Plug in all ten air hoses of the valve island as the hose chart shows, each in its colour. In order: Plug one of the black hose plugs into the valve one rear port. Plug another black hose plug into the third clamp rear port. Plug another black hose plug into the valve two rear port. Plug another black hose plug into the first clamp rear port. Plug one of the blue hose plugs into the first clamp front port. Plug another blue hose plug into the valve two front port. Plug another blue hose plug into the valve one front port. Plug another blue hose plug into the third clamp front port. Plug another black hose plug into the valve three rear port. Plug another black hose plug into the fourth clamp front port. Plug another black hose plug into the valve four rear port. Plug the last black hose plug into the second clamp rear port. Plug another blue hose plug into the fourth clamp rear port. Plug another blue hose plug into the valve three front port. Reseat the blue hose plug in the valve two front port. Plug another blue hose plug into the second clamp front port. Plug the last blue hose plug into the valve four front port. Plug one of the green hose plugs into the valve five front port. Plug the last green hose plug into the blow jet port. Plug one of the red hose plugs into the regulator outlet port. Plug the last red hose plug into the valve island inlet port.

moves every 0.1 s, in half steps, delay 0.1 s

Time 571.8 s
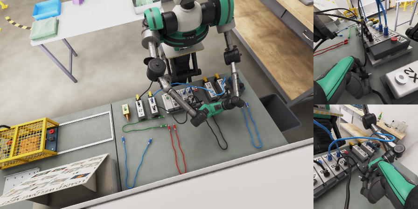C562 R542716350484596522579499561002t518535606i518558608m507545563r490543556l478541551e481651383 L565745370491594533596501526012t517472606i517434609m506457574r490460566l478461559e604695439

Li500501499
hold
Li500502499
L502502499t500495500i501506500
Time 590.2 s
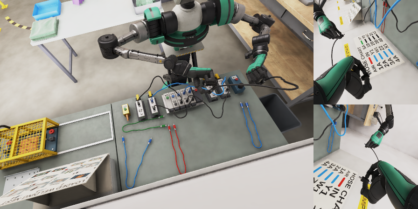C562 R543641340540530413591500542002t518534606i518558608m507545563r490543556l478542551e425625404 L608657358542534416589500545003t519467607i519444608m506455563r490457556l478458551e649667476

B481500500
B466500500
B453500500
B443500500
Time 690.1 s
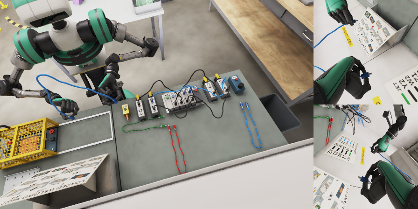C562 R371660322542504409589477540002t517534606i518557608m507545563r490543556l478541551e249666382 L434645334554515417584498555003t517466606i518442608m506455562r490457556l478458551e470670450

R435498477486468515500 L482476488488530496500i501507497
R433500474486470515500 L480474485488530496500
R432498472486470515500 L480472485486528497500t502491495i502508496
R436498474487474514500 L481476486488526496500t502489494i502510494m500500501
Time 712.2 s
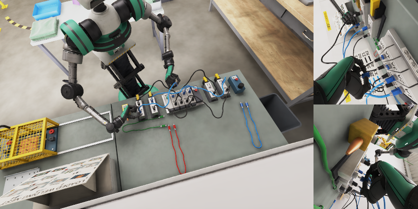C562 R449721358596522516483501599001t518534606i520557608m507545563r490543556l478541551e349680377 L512709396568535436568501573002t518465605i520442609m506455563r489457556l478458551e492688527

R501500502
R501502502
R500504500
R500506500
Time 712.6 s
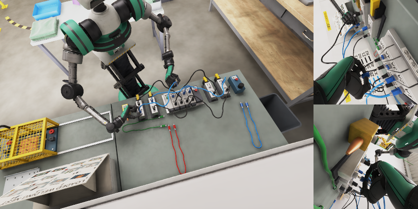C562 R449721358596522516483501599001t518535606i520557608m507545563r490543556l478541551e349680377 L512709396568535436568501573002t518466606i518442609m506455563r489457556l478458551e492688527

R500506500
R500508500
R500510500
R500512500
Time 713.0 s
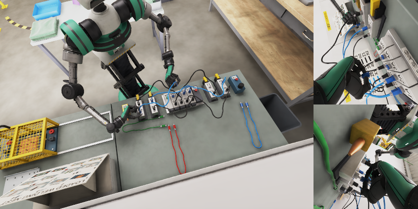C562 R449722358596521516483502599001t517535606i520558608m507545563r490543556l478541551e350681377 L511709396568535436568501573002t518466606i518442609m506455563r489457556l478458551e492688527

R502500499
hold
hold
R500498500
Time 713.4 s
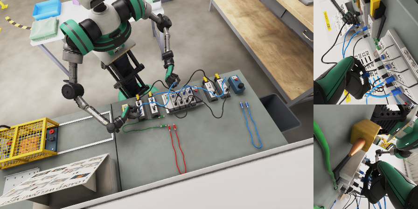C562 R449722358596522516483501599001t516535606i520557608m507545563r490543556l478541551e350681377 L512709396568535436568501573002t518466606i518442609m506455563r489457556l478458551e492688527

Rt504514494i502484488
hold
hold
hold
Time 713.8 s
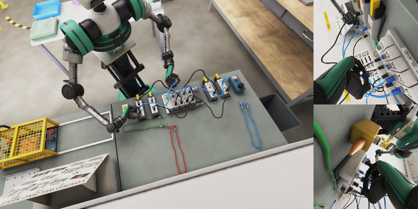C562 R449722358596522516483501599001t517534607i519557608m507545563r490543556l478541551e350681377 L511709396568535436568501573002t518466606i518442609m506455563r489457556l478458551e492688527

hold
hold
hold
hold
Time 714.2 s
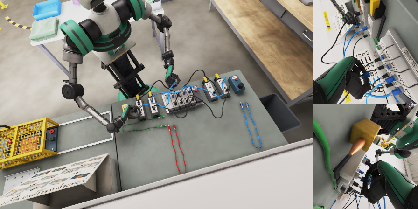C562 R449722358596522516483501599001t517534607i519557607m507545563r490543556l478541551e350681377 L512709396568535436568501573002t518466606i518442609m506455563r489457556l478458551e492688527

Rt504515492
hold
hold
hold
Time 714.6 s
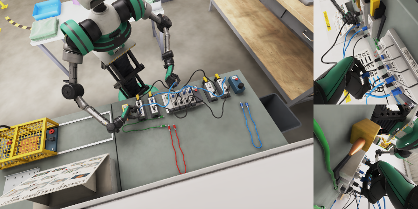C562 R449722358596522516483501599001t518534607i519557607m507545563r490543556l478541551e350681377 L512709396568535436568501573002t518466606i518442609m506455563r489457556l478458551e492688527

hold
hold
hold
hold
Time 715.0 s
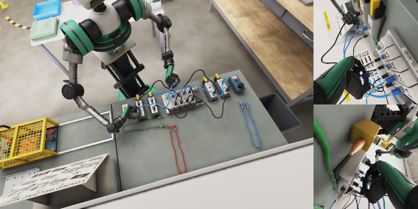C562 R449722358596522516483501599001t518534607i519557607m507545563r490543556l478541551e350681377 L512709396568535436568501573002t518466606i518442609m506455563r489457556l478458551e492688527

hold
hold
Lt500493497i502509494
hold
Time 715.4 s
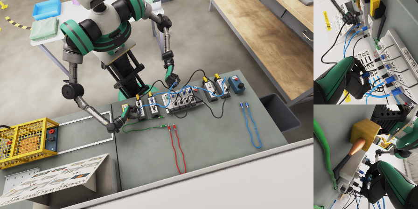C562 R449722358596522516483501599001t518534606i519557607m507545563r490543556l478541551e350681377 L512709396568535436568501573002t518466606i518442609m506455563r489457556l478458551e492688527

hold
hold
hold
Ri503486489
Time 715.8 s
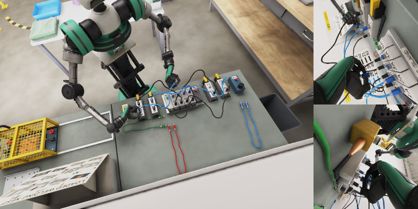C562 R449722358596522516483501599001t519534606i519557607m507545563r490543556l478541551e350681377 L512709396568535436568501573002t517466606i519443608m506455563r489457556l478458551e492688527

hold
hold
hold
hold
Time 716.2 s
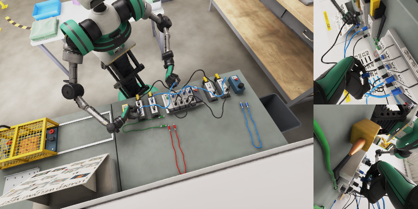C562 R449722358596522516483501599001t519534606i519557607m507545563r490543556l478541551e350681377 L512709396568535436568501573002t516466606i519443608m506455563r489457556l478458551e492688527

hold
hold
hold
hold
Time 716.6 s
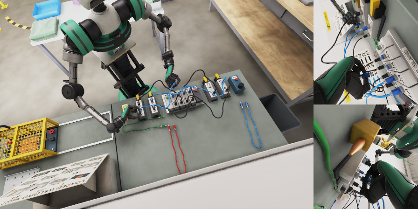C562 R449722358596522516483501599001t519534606i519557607m507545563r490543556l478541551e350681377 L512709396568535436568501573002t516466606i519443608m506455563r489457556l478458551e492688527

hold
hold
hold
hold
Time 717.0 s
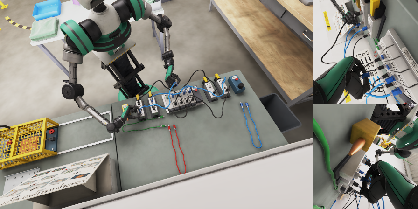C562 R449722358596522516483501599001t519534606i519557607m507545563r490543556l478541551e350681377 L512709396568535436568501573002t516466606i519443608m506455563r489457556l478458551e492688527

hold
hold
hold
hold
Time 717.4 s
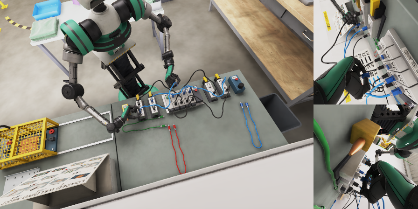C562 R449722358596522516483501599001t519534606i519557607m507545563r490543556l478541551e350681377 L512709396568535436568501573002t516466606i519443608m506455563r489457556l478458551e492688527

hold
hold
hold
hold
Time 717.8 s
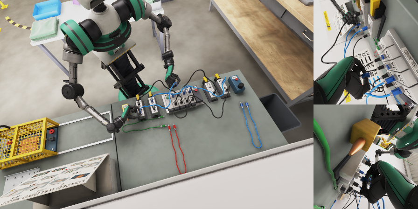C562 R449722358596522516483501599001t519534606i519557607m507545563r490543556l478541551e350681377 L512709396568535436568501573002t516466606i519443608m506455563r489457556l478458551e492688527

hold
R499498503
hold
R499498503t500515492i503486490 Li501508496
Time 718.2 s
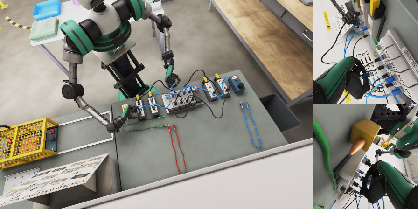C562 R449722358596522516483501599001t519534606i519557607m507545563r490543556l478541551e349681377 L512709396568535436568501573002t516466606i519443608m506455563r489457556l478458551e492688527

R498500501
R498504501
R500506500
R500508500
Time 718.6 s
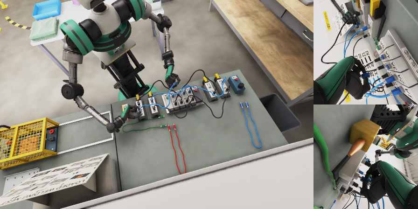C562 R449722358596521516483501599001t518534606i519557607m507545563r490543556l478541551e349681377 L512709396568535436568501573002t516466606i518443608m506455563r489457556l478458551e492688527

R500510500
R498512501
R500500500
hold
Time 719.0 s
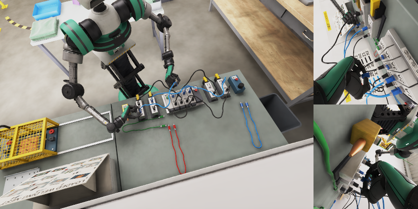C562 R449723359596521516483501599001t517535606i519557607m507545563r490543556l478541551e349681377 L511709396568535436568501573002t516466606i518443608m506455563r489457556l478458551e492688527

hold
hold
hold
hold
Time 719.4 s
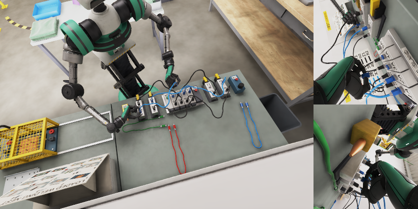C562 R449723358596522516483501599001t517535606i519557607m507545563r490543556l478541551e349681377 L512709396568535436568501573002t516466606i518443608m506455563r489457556l478458551e492688527

hold
Rt504514492
hold
hold
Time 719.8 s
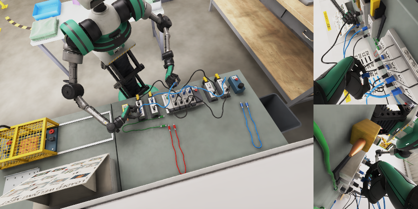C562 R449722358596522516483501599001t517535606i519557607m507545563r490543556l478541551e349681377 L512709396568535436568501573002t516466606i518443608m506455563r489457556l478458551e492688527

hold
hold
hold
hold
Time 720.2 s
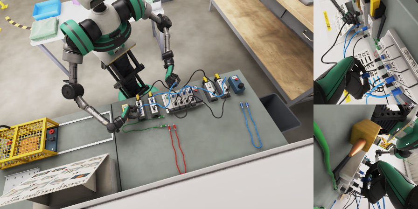C562 R449722358596522516483501599001t517535606i519557607m507545563r490543556l478541551e349681377 L512709396568535436568501573002t516466606i518443608m506455563r489457556l478458551e492688527

hold
hold
hold
hold
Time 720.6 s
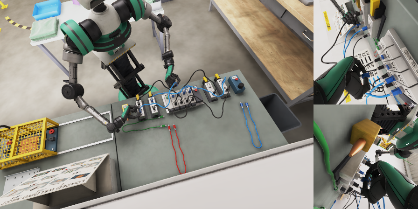C562 R449722358596522516483501599001t517535606i519557607m507545563r490543556l478541551e349681377 L512709396568535436568501573002t516466606i518443608m506455563r489457556l478458551e492688527

hold
hold
hold
hold
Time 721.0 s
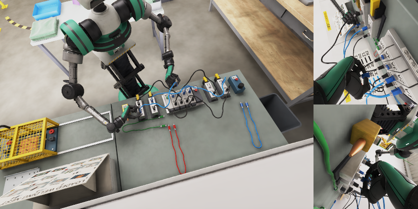C562 R449722358596522516483501599001t517535606i519557607m507545563r490543556l478541551e349681377 L512709396568535436568501573002t516466606i518443608m506455563r489457556l478458551e492688527

hold
hold
hold
hold
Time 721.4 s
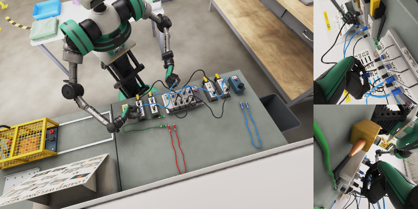C562 R449722358596522516483501599001t517535606i519557607m507545563r490543556l478541551e349681377 L512709396568535436568501573002t516466606i518443608m506455563r489457556l478458551e492688527

hold
hold
hold
hold
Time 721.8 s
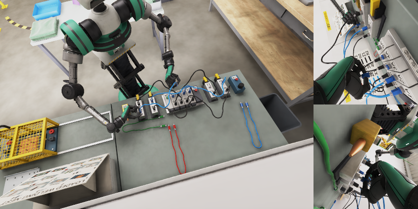C562 R449722358596522516483501599001t517535606i519557607m507545563r490543556l478541551e349681377 L512709396568535436568501573002t516466606i518443608m506455563r489457556l478458551e492688527

hold
hold
hold
Lt502492496
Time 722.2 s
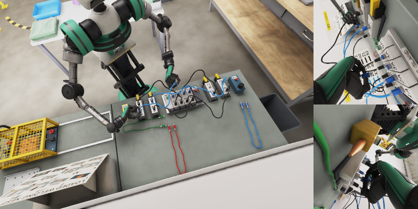C562 R449722358596522516483501599001t517535606i519557607m507545563r490543556l478541551e349681377 L512709396568535436568501573002t516466606i518443608m506455563r489457556l478458551e492688527

Rt504515492
hold
hold
hold
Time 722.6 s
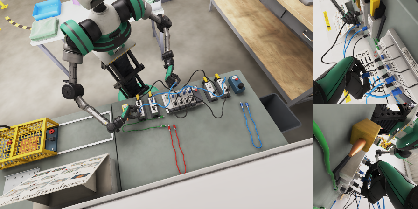C562 R449722358596522516483501599001t518535606i519557607m507545563r490543556l478541551e349681377 L512709396568535436568501573002t517466606i518443608m506455563r489457556l478458551e492688527

hold
hold
hold
hold
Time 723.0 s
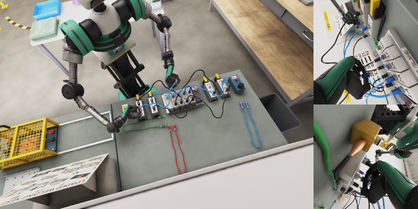C562 R449722358596522516483501599001t518535606i519557607m507545563r490543556l478541551e349681377 L512709396568535436568501573002t517466606i518443608m506455563r489457556l478458551e492688527

hold
hold
hold
hold
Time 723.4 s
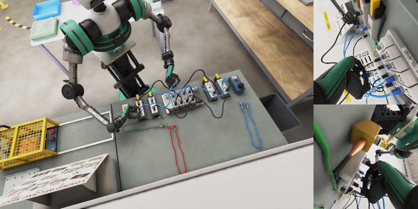C562 R449722358596522516483501599001t518535606i519557607m507545563r490543556l478541551e349681377 L512709396568535436568501573002t517466606i518443608m506455563r489457556l478458551e492688527

hold
hold
hold
hold
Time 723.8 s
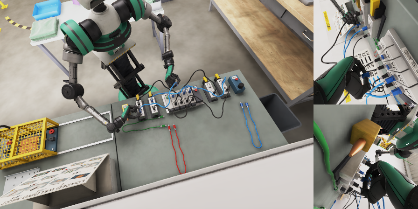C562 R449722358596522516483501599001t518535606i519557607m507545563r490543556l478541551e349681377 L512709396568535436568501573002t517466606i518443608m506455563r489457556l478458551e492688527

hold
hold
hold
hold
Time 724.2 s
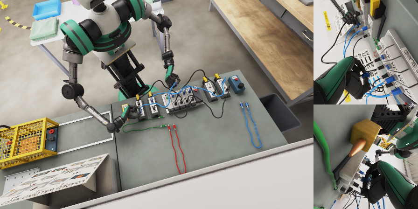C562 R449722358596522516483501599001t518535606i519557607m507545563r490543556l478541551e349681377 L512709396568535436568501573002t517466606i518443608m506455563r489457556l478458551e492688527

hold
hold
Rt505515492i502486491
hold
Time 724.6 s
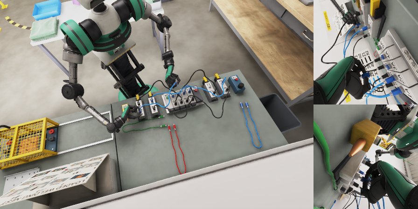C562 R449722358596522516483501599001t518535606i519557607m507545563r490543556l478541551e349681377 L512709396568535436568501573002t517466606i518443608m506455563r489457556l478458551e492688527

hold
hold
hold
hold
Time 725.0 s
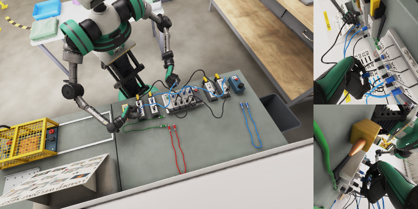C562 R449722358596522516483502599001t519535606i519557608m507545563r490543556l478541551e349681377 L512709396568535436568501573002t517466606i518443608m506455563r489457556l478458551e492688527

hold
hold
hold
hold
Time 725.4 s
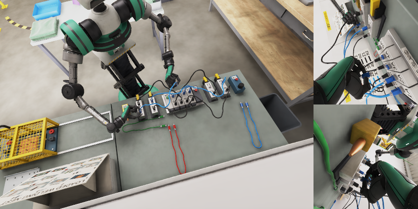C562 R449722358596522516483502599001t519535606i519557608m507545563r490543556l478541551e349681377 L512709396568535436568501573002t517466606i518443608m506455563r489457556l478458551e492688527

hold
hold
hold
hold
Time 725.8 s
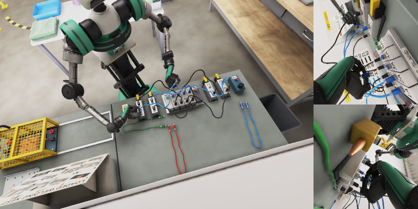C562 R449722358596522516483502599001t520535606i519557608m507545563r490543556l478541551e349681377 L512709396568535436568501573002t517466606i518443608m506455563r489457556l478458551e492688527

hold
Lt500492496i501508497
hold
hold
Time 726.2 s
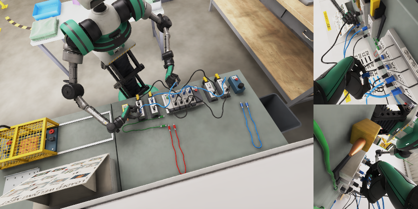C562 R449722358596522516483502599001t520535606i519557608m507545563r490543556l478541551e349681377 L512709396568535436568501573002t516466606i518442609m506455563r489457556l478458551e492688527

hold
hold
hold
hold
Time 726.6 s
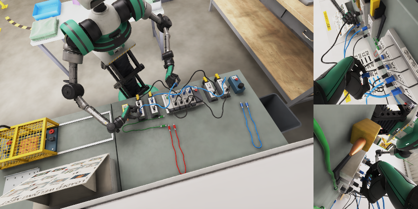C562 R449722358596522516483502599001t520535606i519557608m507545563r490543556l478541551e350681377 L512709396568535436568501573002t516465606i518442609m506455563r489457556l478458551e492688527

Rt502514493i503485489
Li502509495
hold
hold
